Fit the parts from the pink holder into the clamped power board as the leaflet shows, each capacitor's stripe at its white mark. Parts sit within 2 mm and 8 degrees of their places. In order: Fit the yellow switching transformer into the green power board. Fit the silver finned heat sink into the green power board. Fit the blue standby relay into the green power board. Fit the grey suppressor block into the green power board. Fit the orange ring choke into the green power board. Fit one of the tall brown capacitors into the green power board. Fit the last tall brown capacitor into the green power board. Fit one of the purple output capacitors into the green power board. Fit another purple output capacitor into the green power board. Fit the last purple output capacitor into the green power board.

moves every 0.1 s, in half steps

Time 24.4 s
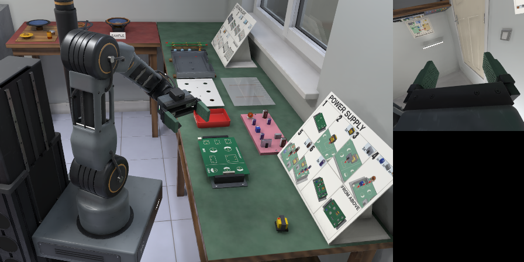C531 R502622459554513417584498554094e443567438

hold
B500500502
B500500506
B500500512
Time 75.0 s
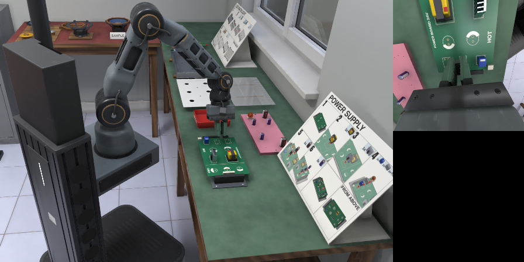C531 R530677527506594467401500483011e465573529

R488514496
R497506499500502500500
hold
hold
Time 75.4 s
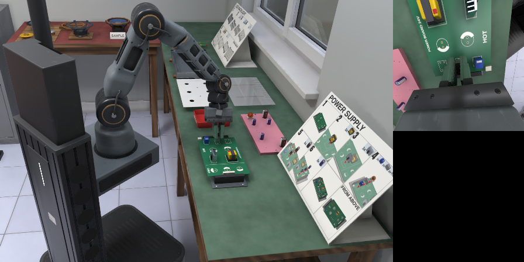C531 R528679526503594466401500489011e466574530

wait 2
R499504503
R499510504
R501512502503500501500
R500510500
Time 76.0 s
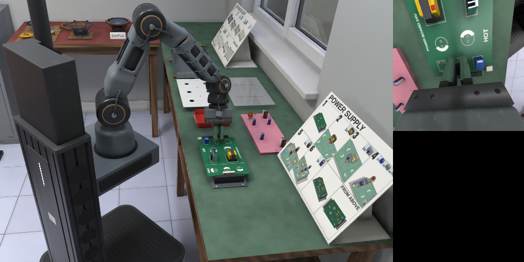C531 R528681526503594466401499489011e467574530

R500510500500500500500
R500510500
R500508500
hold
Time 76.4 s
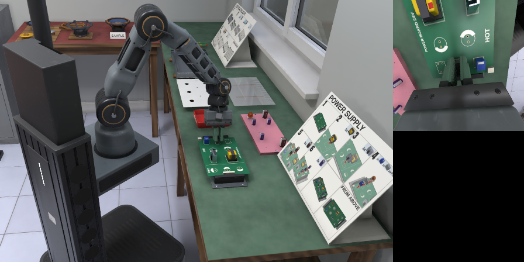C531 R528682526503594466401499489011e468575530

hold
R500500500
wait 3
R500500500500500500515
R500500500500500500508
hold
hold
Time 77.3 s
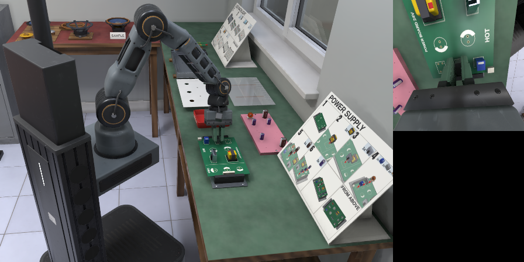C531 R528682526503594466401499489019e468575530

hold
hold
hold
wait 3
R500492500
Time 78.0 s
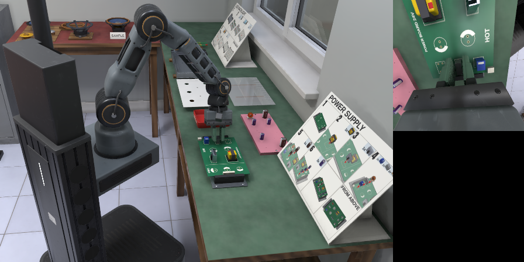C531 R528682526503594466401499489019e468575530

R501484502500498500500
R507472508500492500500
R516464520500484500500
R528472537500470500500
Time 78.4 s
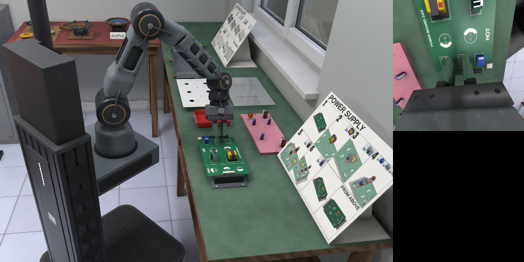C531 R530677528505594467401499483019e465573530

R540484554500458500500
R549496567500446500500
R557498577500438500505
R560500580502436499500
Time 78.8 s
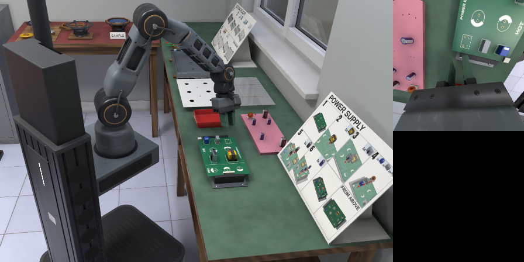C531 R541675542517594471415499447019e468575535

R560500580502436499500
R559500581500436500500
R559500583500436500500
R559500581503436501500
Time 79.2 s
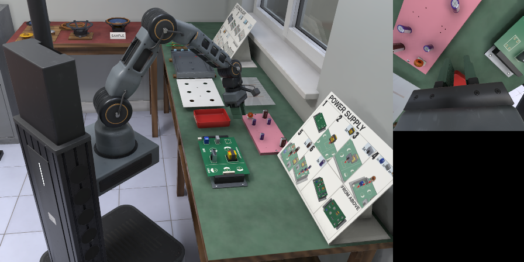C531 R554675560528594483450499413024e475580540

R559498581503436501500
R555498578502438499500
R550502574502442499500
R540508558502454499500
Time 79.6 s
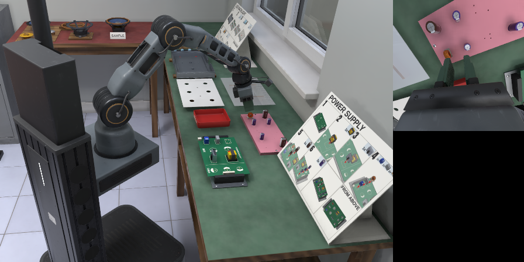C531 R566675577532595498495500400024e482588546

R529514541502468499500
R516516522500482500500
R505516509500492500500
R501512502
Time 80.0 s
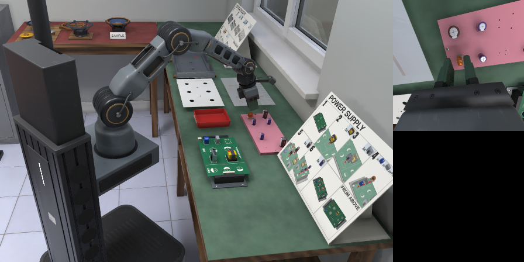C531 R571678583532595503511500401024e486592548

hold
hold
hold
R500510500
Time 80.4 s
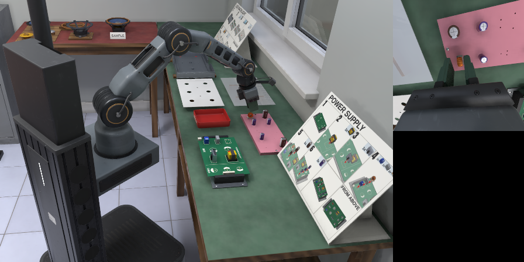C531 R571679582532595504511500401024e486592548

R500520500
R499528498
R499530498
R500526500
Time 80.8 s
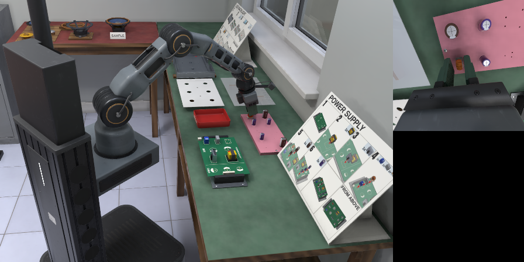C531 R570683582532595504511500401024e488594549

R500516500
R500506500
hold
R500500500500500500476
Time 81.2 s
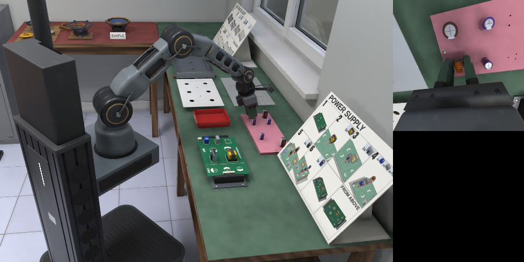C531 R570686582532595504511500401024e488595549

hold
hold
hold
hold
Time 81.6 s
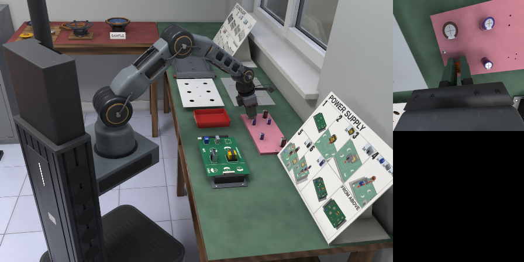C531 R570686582532595504511500401011e488595549

hold
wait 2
R500490500
R499478498500502500500
R495462491500508500500
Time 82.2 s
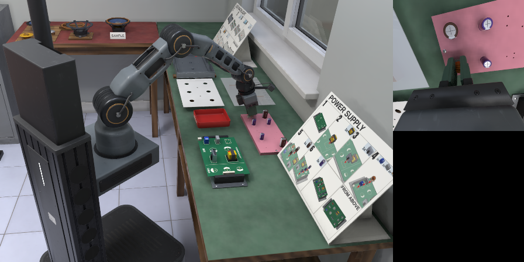C531 R570684582532595504510500401011e488594549

R490452478500516500500
R479460459500532500500
R468478441500548500500
R461490427500560500500
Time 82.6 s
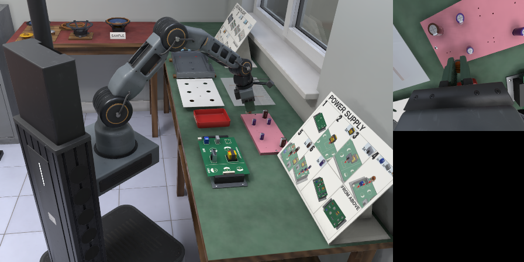C531 R566676574532595496487501401011e482587545

R458496417498566501500
R454500412498570501500
R452502413500570500500
R452502413500570500500
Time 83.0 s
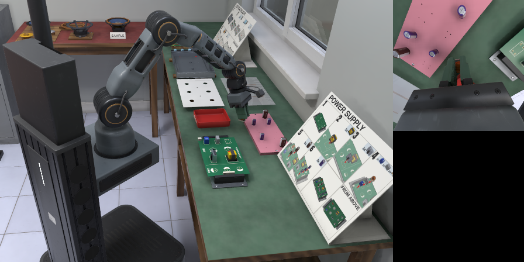C531 R555676556526595481440501420011e476581539

R452502413499570503500
R453500415499570503500
R452500417501570502500
R457500428500562500500
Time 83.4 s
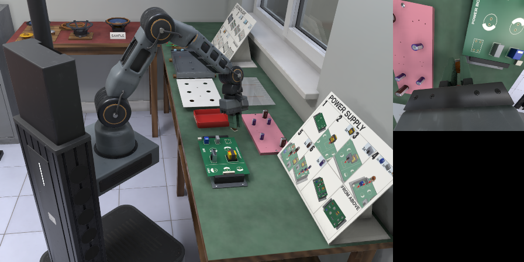C531 R545676537512595471408500461011e472577534

R463504439498550501500
R477510459499534503500
R488516477501520502500
R495512491500508500500
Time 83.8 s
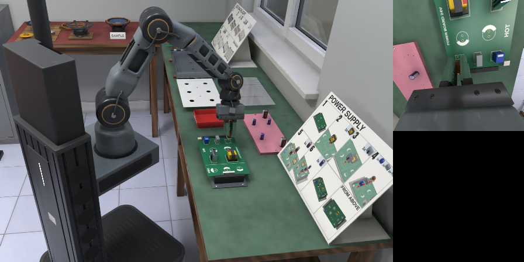C531 R539678528503595468401499488011e472577531

hold
R500502500
hold
R500500500
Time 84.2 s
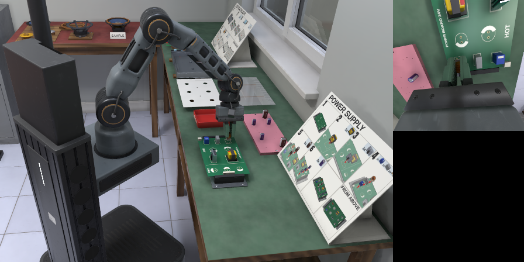C531 R538678528503595468401500489011e472577531

hold
hold
R500504500
R500508500
R500512500
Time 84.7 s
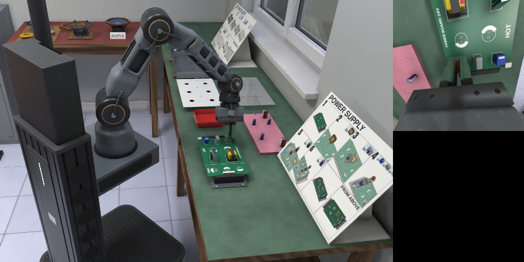C531 R538680528503595468401499489011e473577531

R500512500
R500510500
R500510500
hold
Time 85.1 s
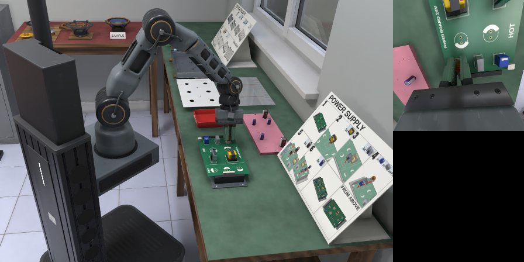C531 R538682528503595468401500489011e474578531

hold
R500502500500500500515
R500502500500500500508
hold
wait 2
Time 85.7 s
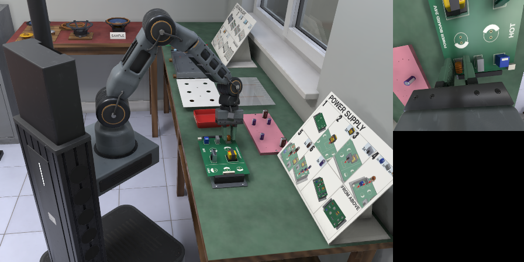C531 R538682528503595468401500489019e474578531

R500500500
hold
hold
R500490500
R501480502500498500500
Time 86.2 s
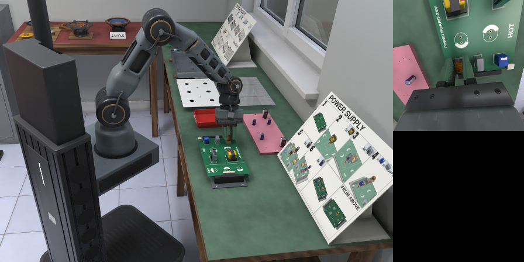C531 R538681528503595468401500489019e474578531

R502472512500490500500
R506470523500478500500
R515480541498462501500
R525494557498446501500
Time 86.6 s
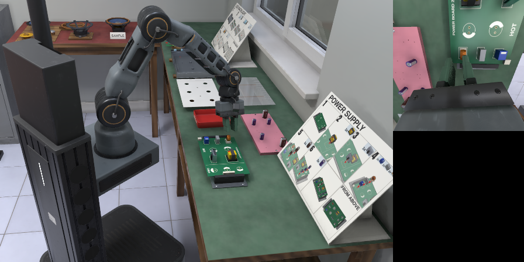C531 R540676533509594468404499472019e471576532

R537500569500438500500
R546500577499434498515
R557500582499432498500
R564500585500430500500
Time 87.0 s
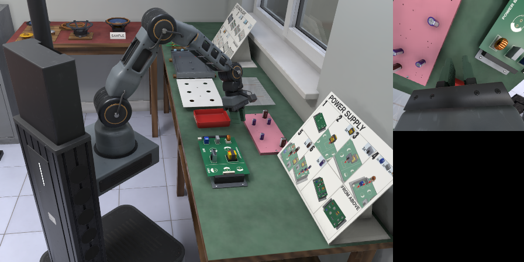C531 R552676551524594477434499425019e474579537

R576498588502430499500
R586498593501430497500
R594500596501432497500
R598500597502434499500
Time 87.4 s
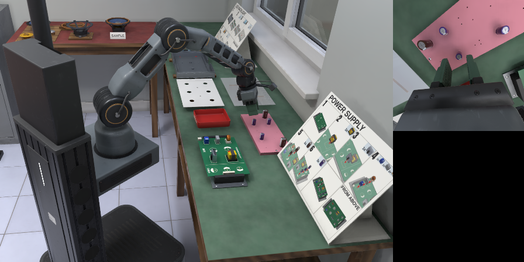C531 R569676569532594491474500404034e484588544

R591500582502442499500
R575500567501454497500
R550504544501470497500
R527508522502486499500
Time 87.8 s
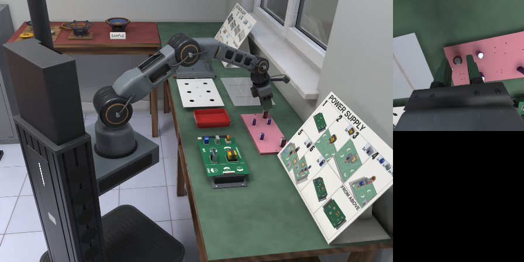C531 R586677584534594503510500400034e494603550

R511504507502494499500
hold
hold
R502510499
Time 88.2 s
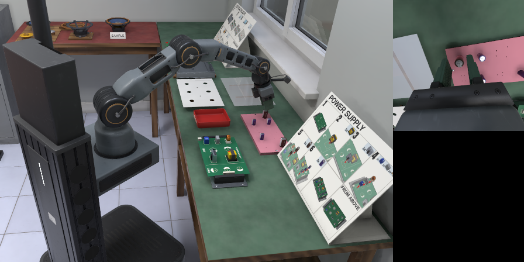C531 R587677584534594504511500401034e495604550

R503524501
R503532501
R501530502
R500524500
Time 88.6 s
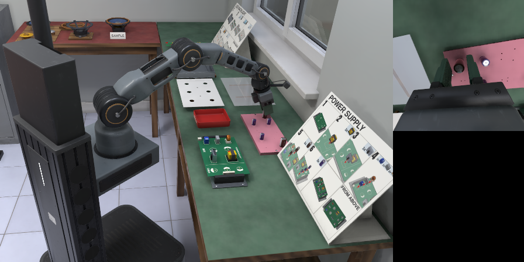C531 R587683584534594504511500401034e497607551

R500516500
R500510500
hold
hold
R499498498500500500466
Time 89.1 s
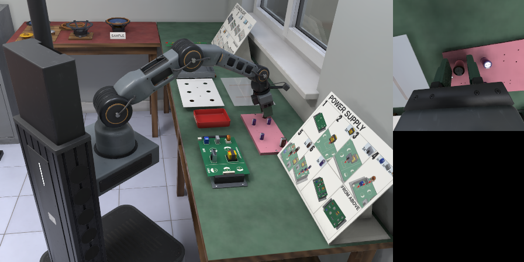C531 R587685584534594504511501401034e497608551

hold
R500500500
hold
hold
